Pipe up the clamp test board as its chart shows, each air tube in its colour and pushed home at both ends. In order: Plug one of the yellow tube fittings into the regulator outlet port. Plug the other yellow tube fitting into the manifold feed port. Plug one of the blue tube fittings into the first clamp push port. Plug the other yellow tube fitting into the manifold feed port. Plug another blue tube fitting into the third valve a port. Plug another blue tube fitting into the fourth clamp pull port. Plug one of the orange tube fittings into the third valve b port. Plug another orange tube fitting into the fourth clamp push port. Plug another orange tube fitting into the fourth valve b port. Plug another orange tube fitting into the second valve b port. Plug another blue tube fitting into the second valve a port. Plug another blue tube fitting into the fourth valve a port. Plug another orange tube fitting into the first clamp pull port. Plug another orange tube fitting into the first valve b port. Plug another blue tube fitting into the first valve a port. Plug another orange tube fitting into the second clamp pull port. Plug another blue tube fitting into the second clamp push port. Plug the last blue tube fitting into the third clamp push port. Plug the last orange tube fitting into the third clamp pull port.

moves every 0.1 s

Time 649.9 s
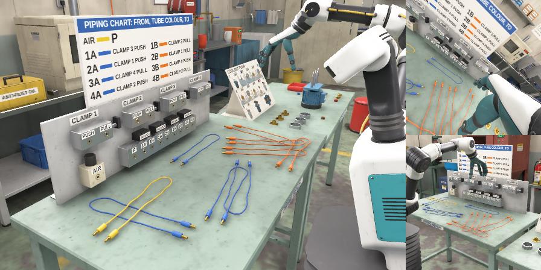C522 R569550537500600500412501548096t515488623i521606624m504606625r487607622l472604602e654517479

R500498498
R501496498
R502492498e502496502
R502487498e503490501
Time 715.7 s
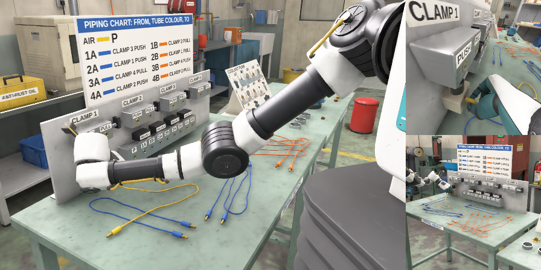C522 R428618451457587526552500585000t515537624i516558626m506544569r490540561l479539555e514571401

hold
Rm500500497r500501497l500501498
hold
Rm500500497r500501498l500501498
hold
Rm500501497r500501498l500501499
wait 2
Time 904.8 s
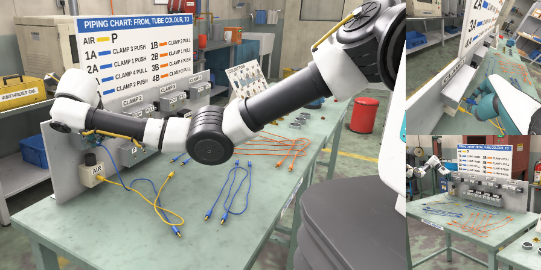C522 R428588449471595514546501589000t514536624i516557625m507545563r490543556l478542551e506561399

R497498501501502501500
R496498501500503501500
R496498502
R495498502500502501500
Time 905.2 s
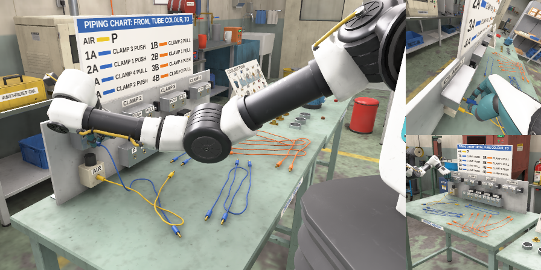C522 R428588449472595515549501587000t512536623i516557625m507545563r490543556l478542551e505560398

R495498502500502501500
hold
Rt511528487
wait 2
R496498500
R495498500
R495498499
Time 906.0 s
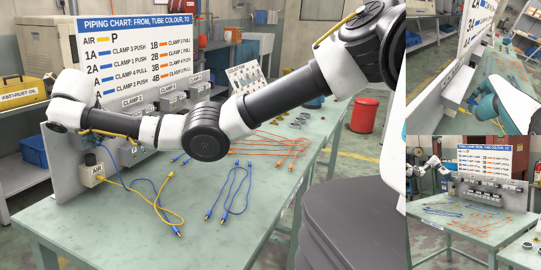C522 R428588449472595515551501586000t512537623i516557625m507545563r490543556l478542551e504559397

R494497499
hold
R495497499
hold
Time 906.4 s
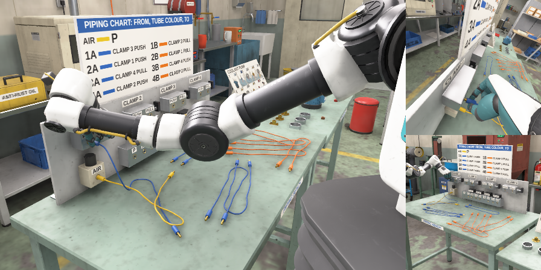C522 R427587449472595515551501586000t514537623i516557625m507545563r490543556l478542551e503558397

hold
hold
Rt510531485i507468483
R497498500t510533483i507466481
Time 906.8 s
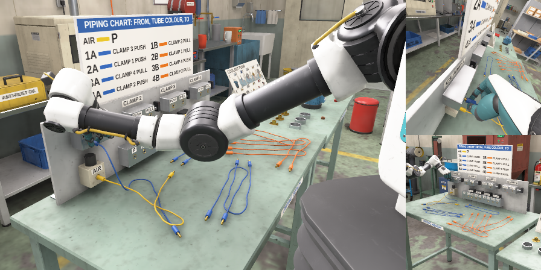C522 R427587449472595515551501586000t515537624i516557625m507545563r490543556l478542551e503558397

R496498500t510534482i508465480
R496498501
R495498501
R495498502
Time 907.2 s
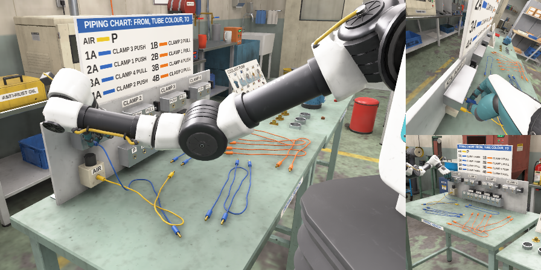C522 R427587449472595515551501586000t515537623i516557625m507545563r490543556l478542551e503558397

R494498502
R494497502
R494498502
R495498501
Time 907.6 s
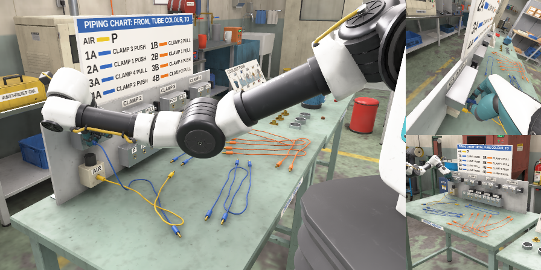C522 R426587450472595515551501586000t515537623i516557625m507545563r490543556l478542551e502556396

hold
R496498500501500501500
hold
hold
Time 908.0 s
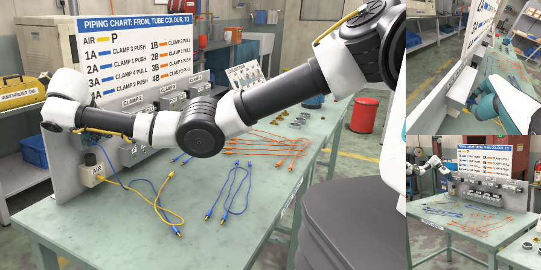C522 R426587450472595516551501586000t515537623i516557625m507545563r490543556l478542551e501556396

R495498501
hold
R494498502
hold
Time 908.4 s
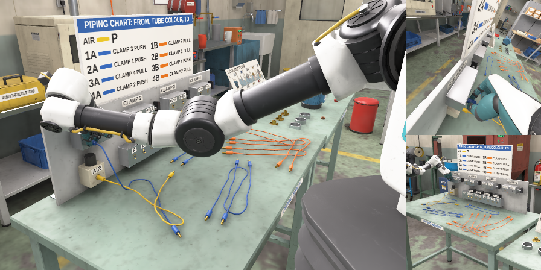C522 R425587450473595516551501586000t514537623i516557625m507545563r490543556l478542551e501556396

R494498502t506533483i508464479
hold
hold
hold
R495498501
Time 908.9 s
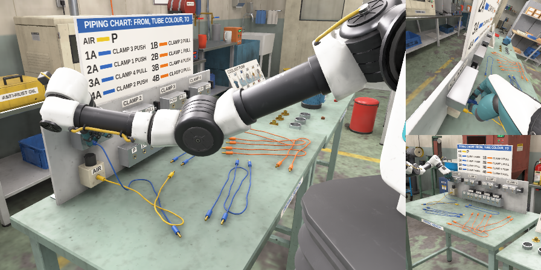C522 R425587450472595516551501586000t512537623i516557626m507545563r490543556l478542551e501555396

R496498501
R499498500
R501499499
R503499498
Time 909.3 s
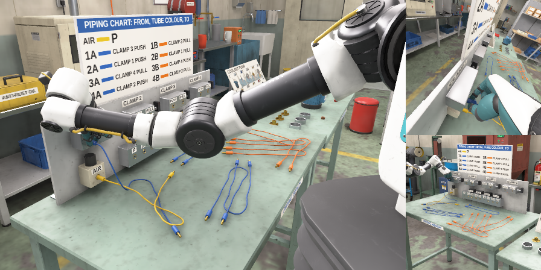C522 R425587450472595516551501586000t513537623i516557625m507545563r490543556l478542551e502556396

R504499498
R506499497
R506499497
R507499497
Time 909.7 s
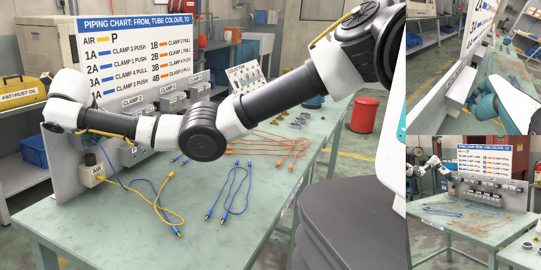C522 R426587449471594516551501586000t515537623i516557625m507545563r490543556l478542551e503559397

hold
hold
hold
R505498498t501518493i503481492
R503498499t499500500i500499500
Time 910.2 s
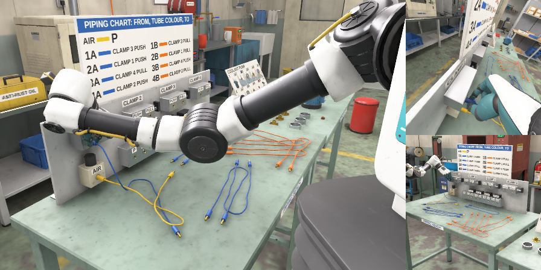C522 R426587449471594516551501586000t516536624i516557625m507545563r490543556l478542551e504559397

Rt500498500i500502500
R502499500t500497500i500504500
R502499500t500493499i500508499m500500502r500499502l500499501
R501498500t499493500i499508500m500497504r500500504l500500503
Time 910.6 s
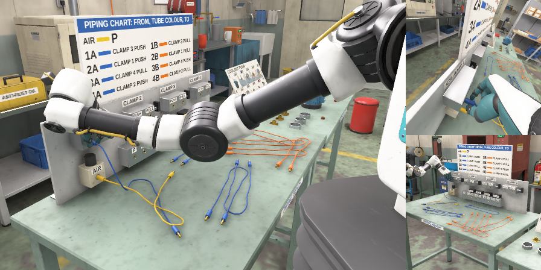C522 R427587449472595516551501586005t516532624i516560625m507545563r490543556l478542551e504559397

Ri499505500m500500505r500499504l500499503
Rt500499500m500498506r500498506l501498506
Rt500501500m500500507r500498505
Rr500499504l500500503
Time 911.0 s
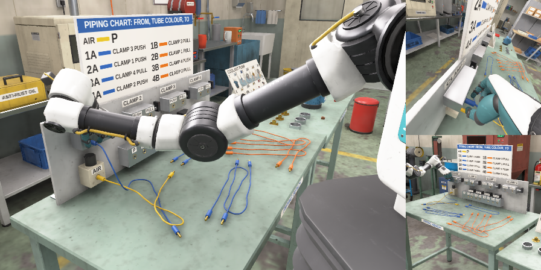C522 R427587450472595516551501586012t515527624i515566625m507543570r490541563l479540557e504559397

Rm499501504l500500502
R503495499501500501500r500500502
R505491498502500504500
R509488497504501507500
